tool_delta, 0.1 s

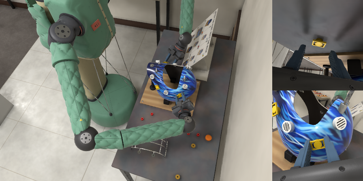R 139 1149 663, -6 25 97, 85 -50 18, 29. L 107 1288 1014, -52 78 -35, 56 0 -83, 54. Base. Camera 2044, -8 85 53, 100 10 0

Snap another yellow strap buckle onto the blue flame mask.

R501499501500500500471 L508499512 B500500500
